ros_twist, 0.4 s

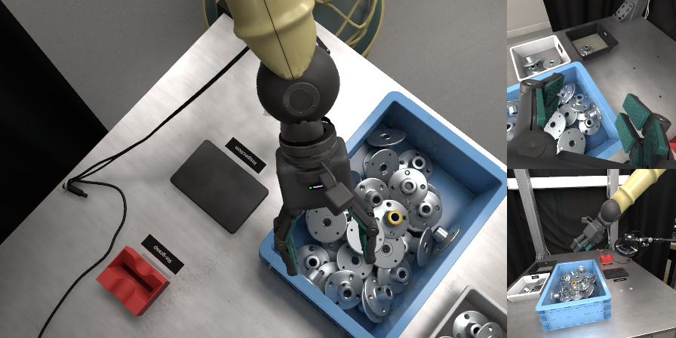R 853 30 992, 67 26 -70, 21 -97 -16, 83. Camera 930 -60 1697, -24 -2 -97, -7 100 0

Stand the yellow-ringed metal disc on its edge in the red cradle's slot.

twist: {linear: {x: -0.025, y: 0.034, z: -0.002}, angular: {x: -0.04, y: 0.04, z: -0.03}}
gripper: {position: 0.083}
